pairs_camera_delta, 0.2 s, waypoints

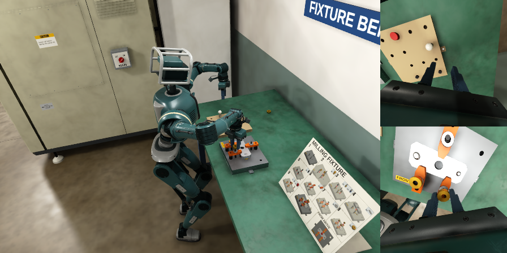R 253 108 1486, 11 81 57, 71 34 -61, 28. L 236 -214 1872, 11 81 57, 29 -57 76, 38. Base. Camera 1085, -11 -81 -57

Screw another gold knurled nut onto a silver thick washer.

R: position x=+0 y=+8 z=+3 rotation rx=+0.0 ry=+0.0 rz=+0.1 grip=-28 | L: position x=+0 y=+0 z=+0 | base forward=+0 left=+0 turn_left=+0.0
